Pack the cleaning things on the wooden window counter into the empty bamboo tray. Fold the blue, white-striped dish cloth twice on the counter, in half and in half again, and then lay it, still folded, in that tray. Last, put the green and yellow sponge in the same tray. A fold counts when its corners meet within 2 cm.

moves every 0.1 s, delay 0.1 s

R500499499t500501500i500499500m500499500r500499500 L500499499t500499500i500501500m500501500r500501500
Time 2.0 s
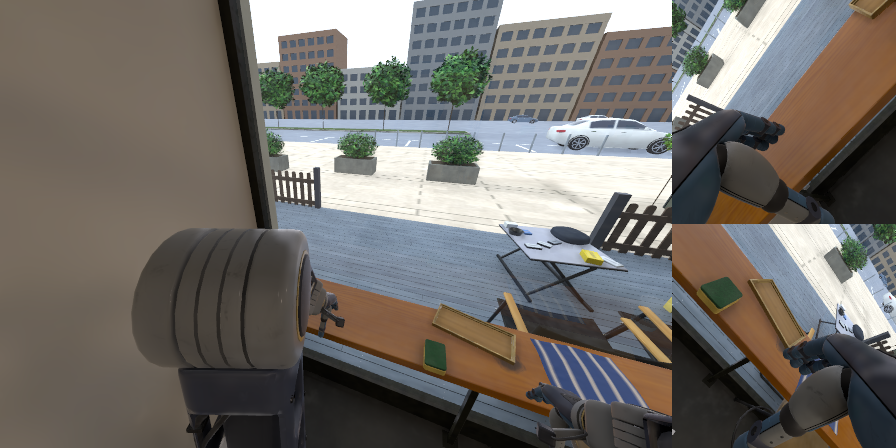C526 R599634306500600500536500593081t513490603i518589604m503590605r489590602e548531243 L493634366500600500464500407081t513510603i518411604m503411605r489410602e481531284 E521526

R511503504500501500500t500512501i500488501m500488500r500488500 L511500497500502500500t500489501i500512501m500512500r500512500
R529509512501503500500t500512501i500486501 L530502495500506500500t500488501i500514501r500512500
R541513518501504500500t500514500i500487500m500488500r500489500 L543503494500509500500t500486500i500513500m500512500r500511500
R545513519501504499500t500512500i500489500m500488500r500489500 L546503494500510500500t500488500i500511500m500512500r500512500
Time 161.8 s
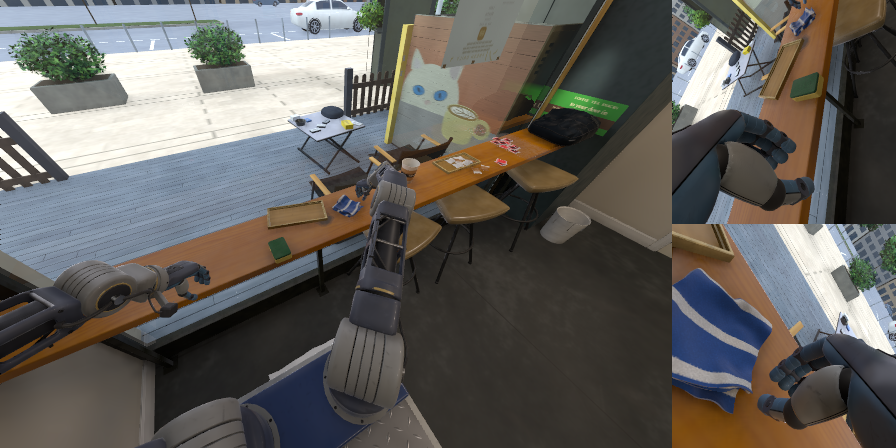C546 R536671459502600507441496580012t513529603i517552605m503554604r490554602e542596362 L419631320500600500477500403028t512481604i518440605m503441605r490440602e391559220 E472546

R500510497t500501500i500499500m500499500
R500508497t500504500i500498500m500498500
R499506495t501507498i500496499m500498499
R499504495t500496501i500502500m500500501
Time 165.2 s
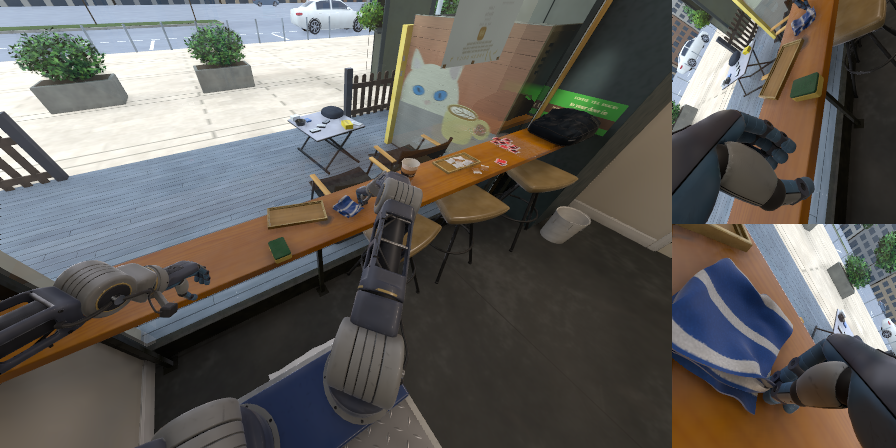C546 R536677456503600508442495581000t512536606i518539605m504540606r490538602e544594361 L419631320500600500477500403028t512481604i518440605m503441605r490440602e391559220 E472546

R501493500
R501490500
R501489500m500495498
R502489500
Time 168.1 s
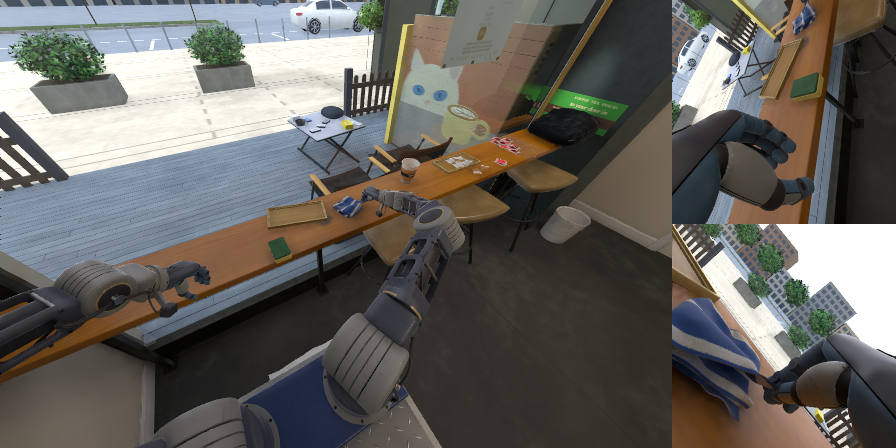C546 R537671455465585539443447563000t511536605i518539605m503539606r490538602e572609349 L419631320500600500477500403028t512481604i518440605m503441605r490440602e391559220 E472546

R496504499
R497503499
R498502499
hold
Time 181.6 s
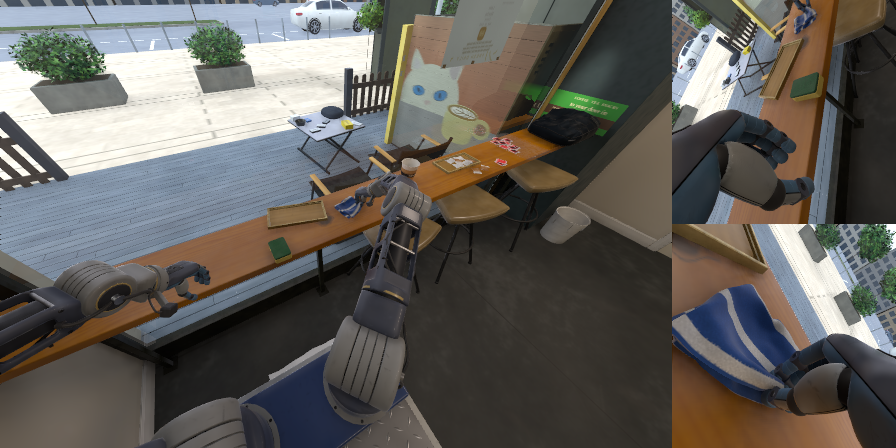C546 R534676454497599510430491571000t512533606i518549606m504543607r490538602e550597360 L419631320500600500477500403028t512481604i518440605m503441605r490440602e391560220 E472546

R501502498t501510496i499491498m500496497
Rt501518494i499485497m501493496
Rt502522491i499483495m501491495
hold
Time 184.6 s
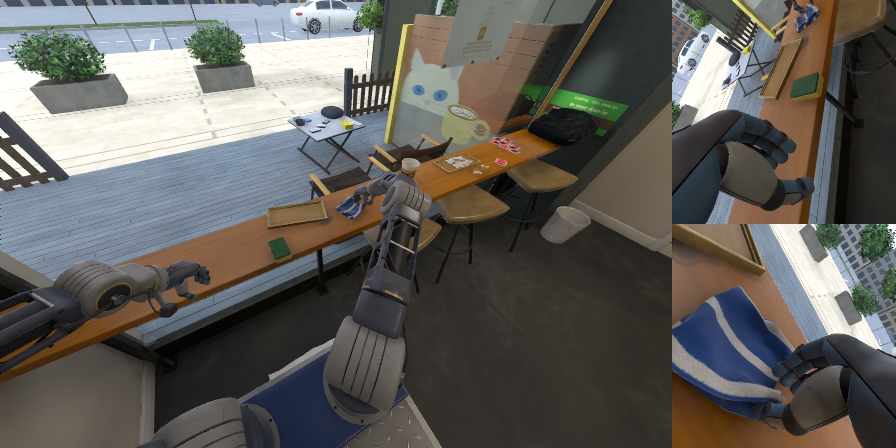C546 R534675454498600509430492571029t513518604i518560606m504560605r489560602e549596359 L419631320500600500477500403028t512481604i518440605m503441605r490440602e391559220 E472546

R501490499
R501487499
R501486501
R503487503
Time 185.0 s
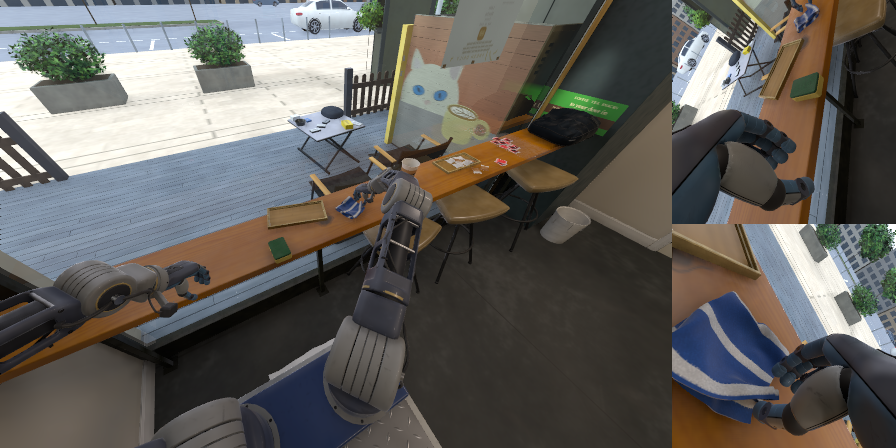C546 R534671454498600510430492571029t513519604i518560606m504560605r489560602e549593359 L419631320500600500477500403028t512481604i518440605m503441605r490440602e391559220 E472546

R505489506
R507492507
R504496504
hold
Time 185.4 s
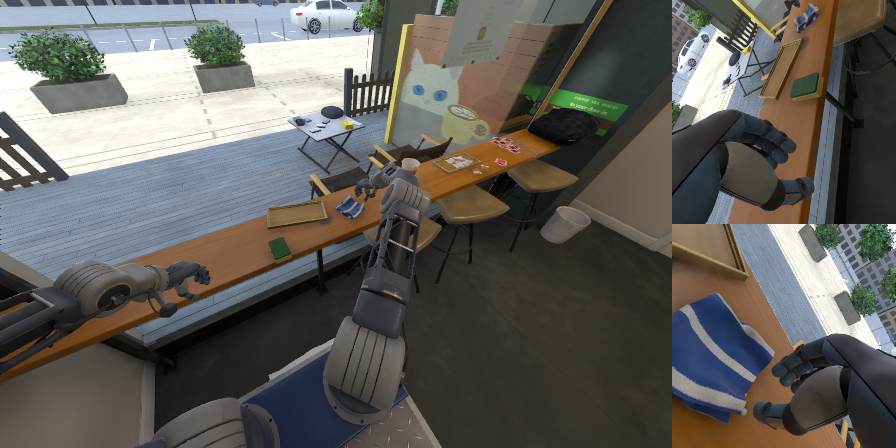C546 R536667456498600509430492571029t513519604i518560606m504560605r489560602e548595360 L419631320500600500477500403028t512481604i518440605m503441605r490440602e391559220 E472546

R500498500
hold
hold
R499499499499507500500t500501500i500498500r500499500
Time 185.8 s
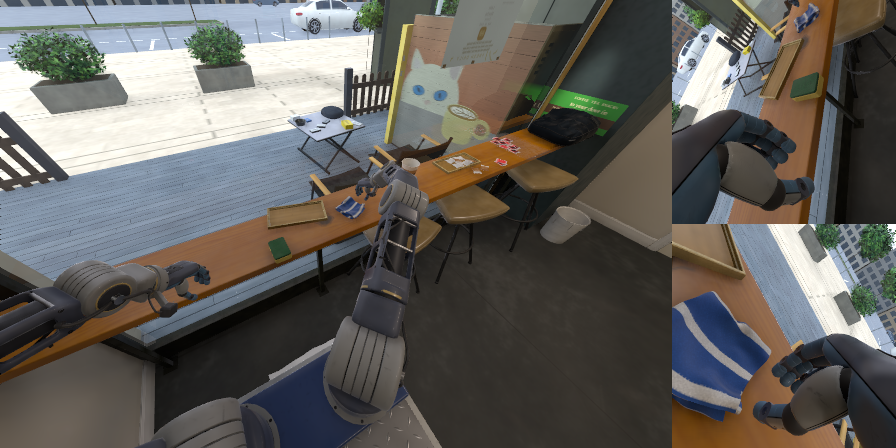C546 R536667457498600509430492571029t513519604i518560606m504560605r489560602e548596360 L419631320500600500477500403028t512481604i518440605m503441605r490440602e391559220 E472546

R497500500499515501500i500499500m500499500
R496499500499518501500
R497500500499518501500
R497500500499518501500
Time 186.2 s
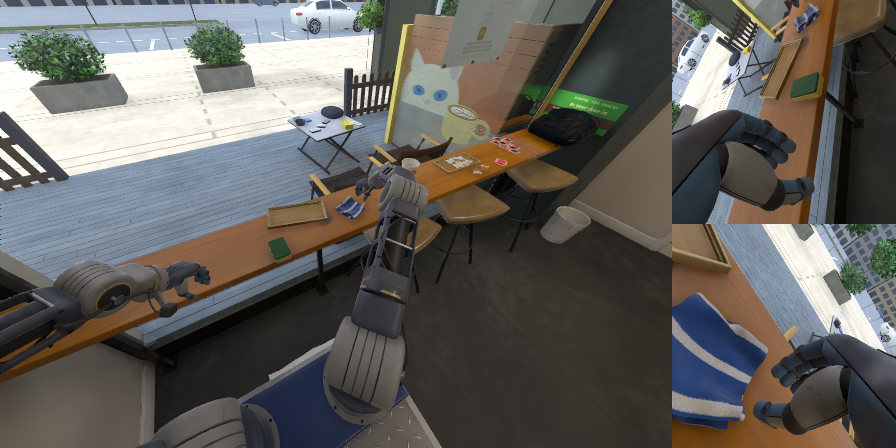C546 R535667457498600508443492582027t513520604i518559606m504559605r489560602e546591359 L419631320500600500477500403028t512481604i518440605m503441605r490440602e391559220 E472546

R496500500499518501500
R497499500499518501500
R497499500498517502500
R497499501498517501500
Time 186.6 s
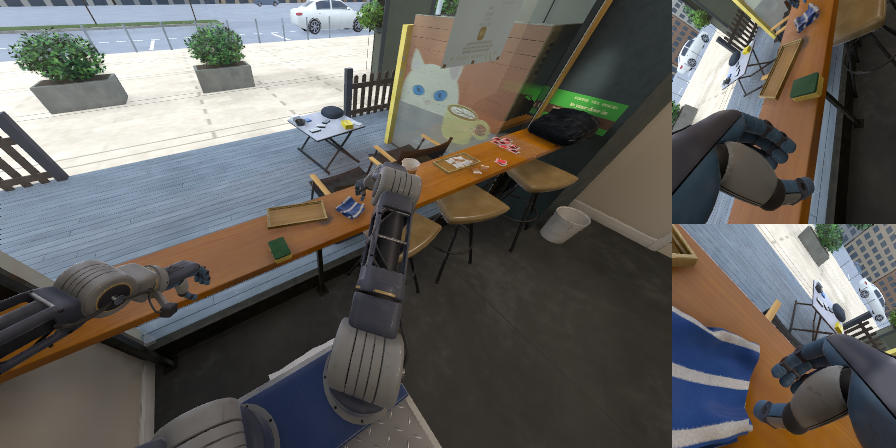C546 R533667458498600507471493595027t513520604i518559606m504559605r489559602e538584359 L419631320500600500477500403028t512481604i518440605m503441605r490440602e391559220 E472546

R496500500499518501500
R496500500499518501500
R497500500499518501500
R496500500499518501500
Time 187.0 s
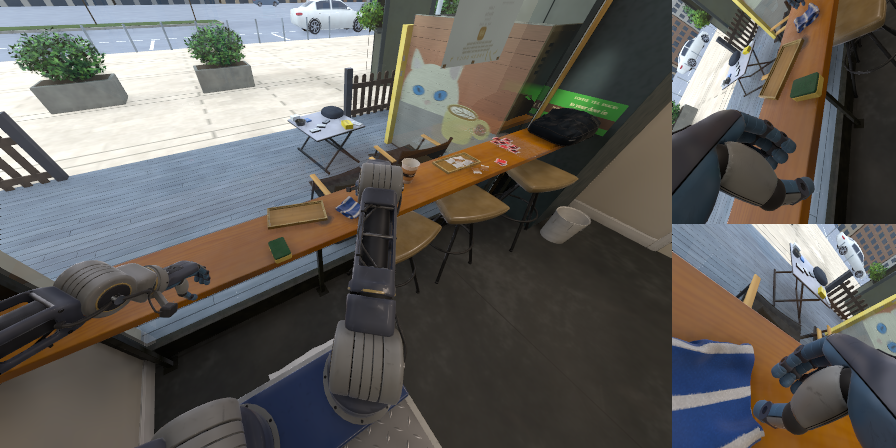C546 R532668458498600505493495600027t513520604i518559606m504559605r489559602e529581360 L419631320500600500477500403028t512481604i518440605m503441605r490440602e391559220 E472546

R497500500498518501500
R497500500498517501500
R496500501499517501500
R497499501499518501500
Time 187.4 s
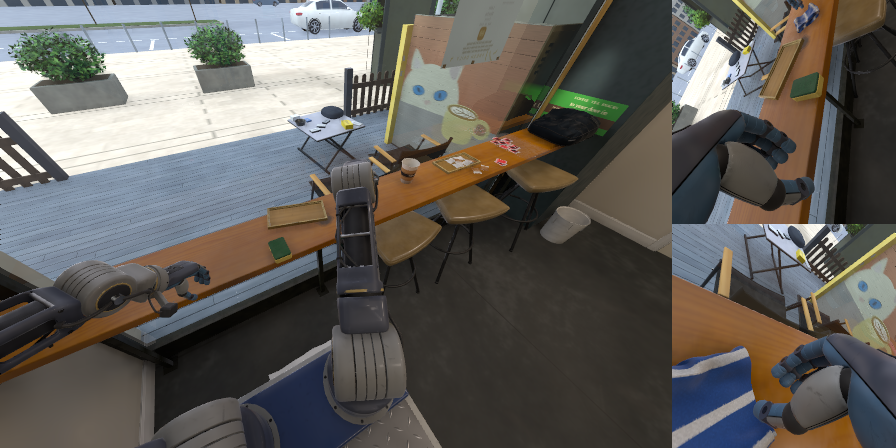C546 R530668458497600503520497598027t513520604i518559606m504559605r489559602e514583361 L419631320500600500477500403028t512481604i518440605m503441605r490440602e391559220 E472546

R497500500499518501500
R497500500499518501500
R498500500498518501500
R498500500498518501500
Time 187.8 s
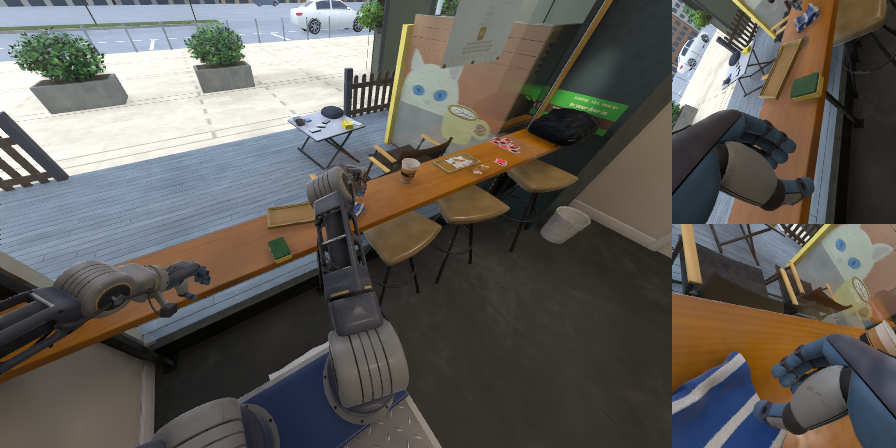C546 R529669459495600503548500588027t513520604i518559606m504559605r489559602e498591362 L419631320500600500477500403028t512481604i518440605m503441605r490440602e391559220 E472546

R498502499499517501500
R497509499500511500500
R498516500500505500500
R499517500
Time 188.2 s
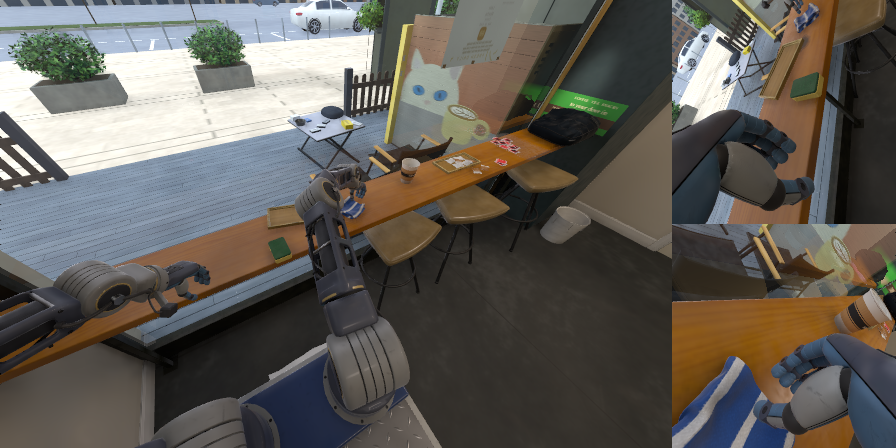C546 R528671459495600502564502577027t513520604i518559606m504559605r489559602e494599363 L419631320500600500477500403028t512481604i518440605m503441605r490440602e391559220 E472546

R500514500
R500508499
hold
hold
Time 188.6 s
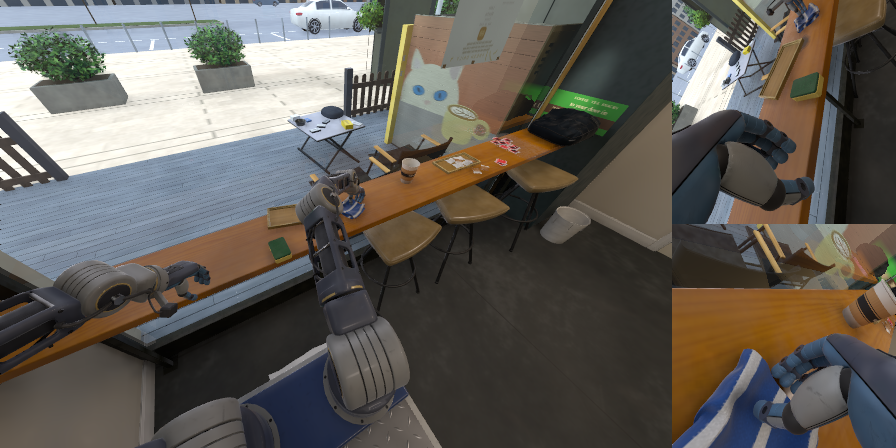C546 R527677459495600502565502576027t513520604i518559606m504559605r489559602e494602363 L419631320500600500477500403028t512481604i518440605m503441605r490440602e391559220 E472546

hold
R501500499
hold
hold
R501501499t499499500
hold
Rt499500501
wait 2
Rt499506500i500494500m500495500r500496500
Rt499507499
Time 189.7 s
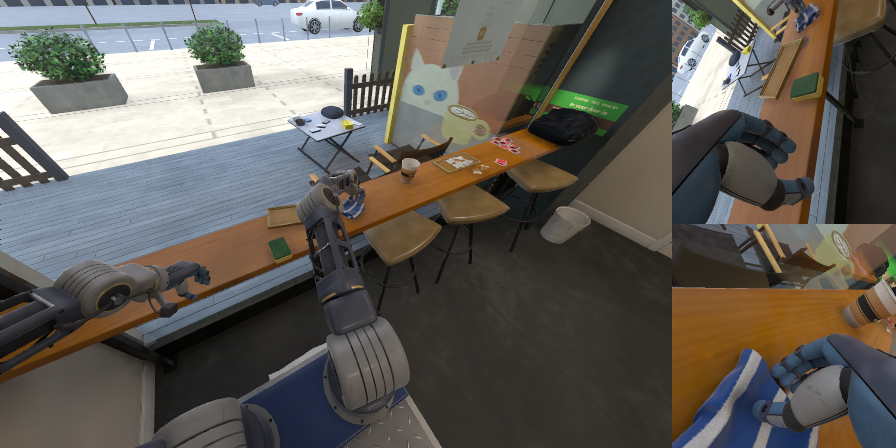C546 R527677459495600502565502576026t513520605i518559606m504559605r489559602e494602363 L419631320500600500477500403028t512481604i518440605m503441605r490440602e391559220 E472546

Rt499507499i500494499m500495500r500496500
Rt500507499i500493499m500495500r500496500
Rt500505500i500495500m500495500r500496500
Ri500496500m500495500r500496500
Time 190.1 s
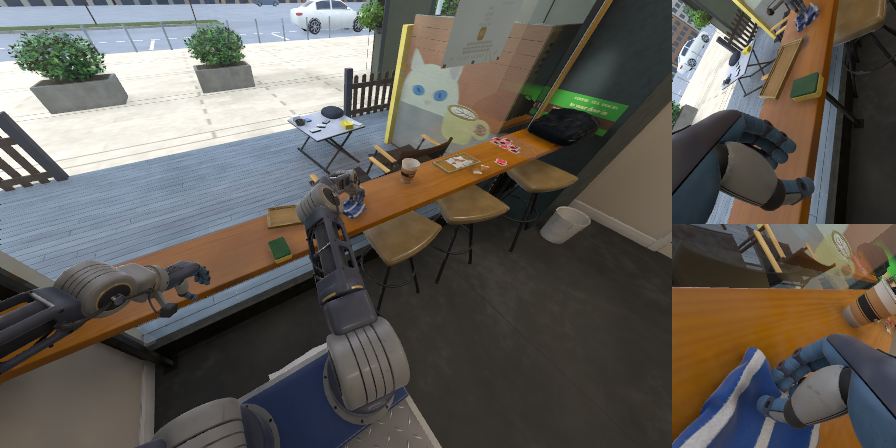C546 R527677459495600502565502576012t512526605i518549605m504552605r489553602e494602363 L419631320500600500477500403028t512481604i518440605m503441605r490440602e391559220 E472546

Rt500505500i500496500m500495500r500496500
R500501499t500506500i500495500m500495500r500496500
Rt500507499i500495500m500494499r500496500
R501501499t500508499i500495499m500494499r500495500
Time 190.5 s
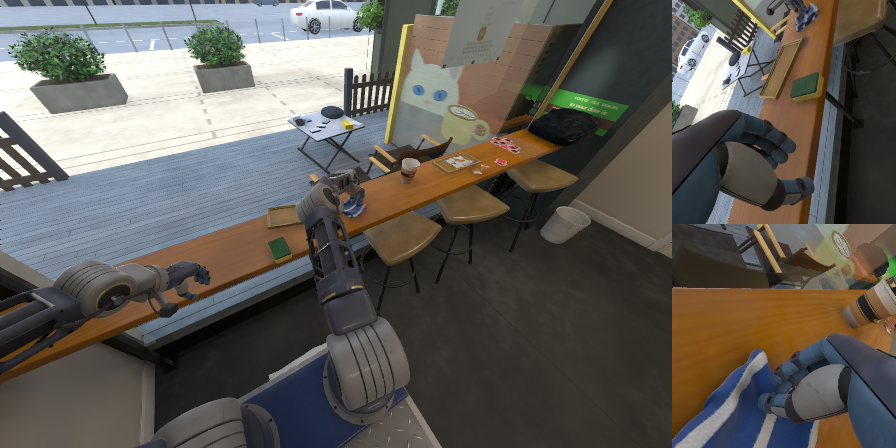C546 R527676459495600502565502576006t512528605i518546606m504547606r489549602e494602363 L419631320500600500477500403028t512481604i518440605m503441605r490440602e391559220 E472546

Rt500506499i500494499m500494499r500495500
Rt500503499m500494500r500495500
Ri500495498m500494499r500495500
Rt501508498i499498499m500498498r500494500
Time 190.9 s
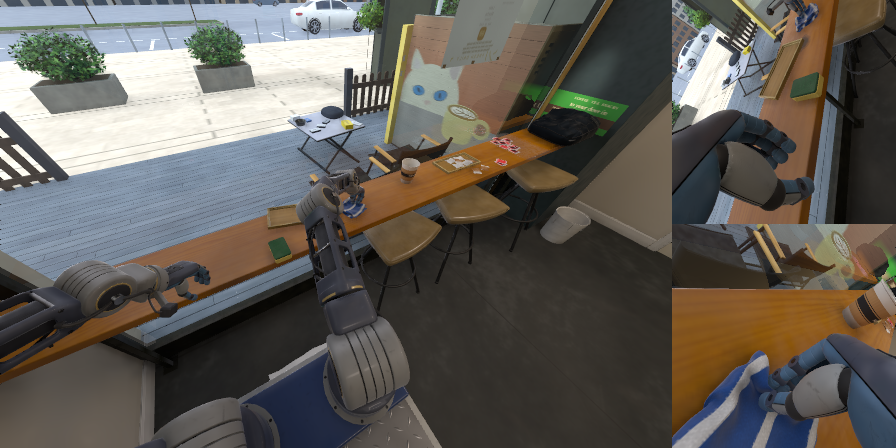C546 R528676460495600502565502576002t512528606i518542605m504542607r489542602e494602363 L419631320500600500477500403028t512481604i518440605m503441605r490440602e391560220 E472546

R500501498t501513497i499496499m500498498
Rt502517495i499494498m500497498
Rt502517495i499492497m500495498
hold
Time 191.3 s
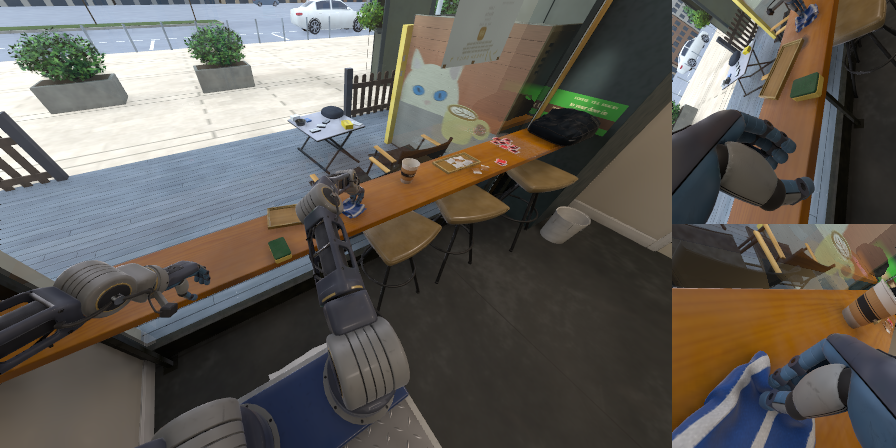C546 R527676459495600502565502576001t512530606i517543606m503544606r489538602e494602363 L419631320500600500477500403028t512481604i518440605m503441605r490440602e391559220 E472546

hold
Rt502517494
R500495498
R499489497
R498483497499500500500
R497481495498500501500
R496479494498500502500
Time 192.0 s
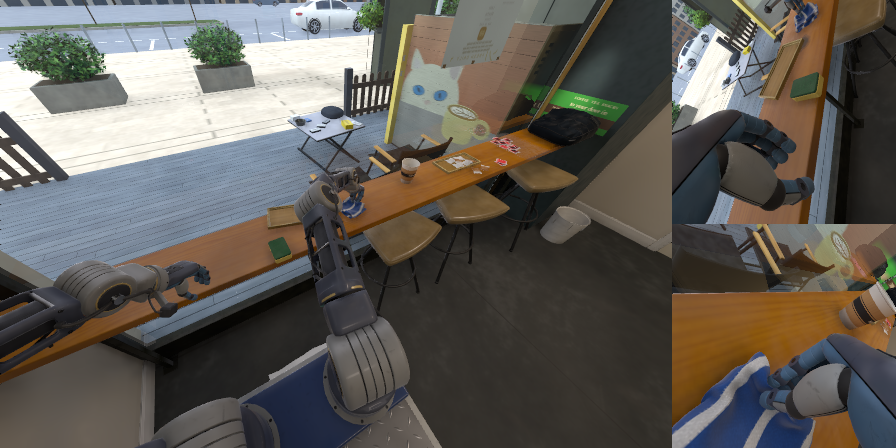C546 R527672458495600501565503576000t512530605i517543606m503543606r489538602e493597362 L419631320500600500477500403028t512481604i518440605m503441605r490440602e391559220 E472546

R495480493497500503500
R496486495
hold
hold
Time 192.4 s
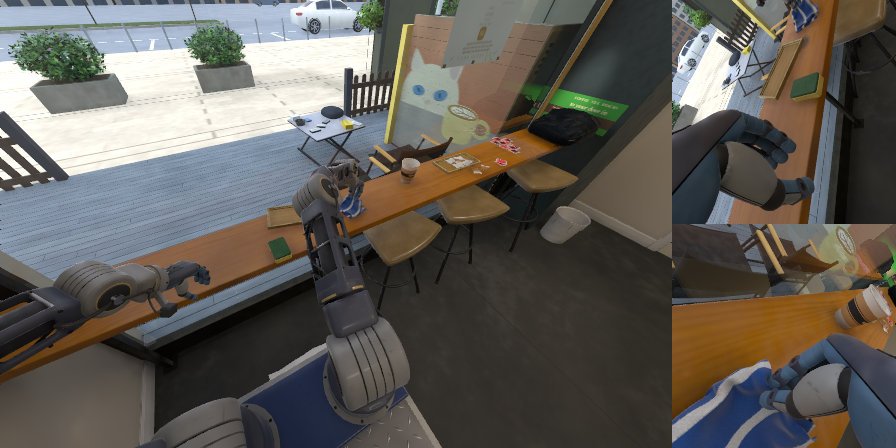C546 R525665456492600498565507576000t512530605i517543606m503543606r489538602e493593361 L419631320500600500477500403028t512481604i518440605m503441605r490440602e391559220 E472546

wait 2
R501500500
R503507502501500499500
R506514505503500498500
R506517506503500498500
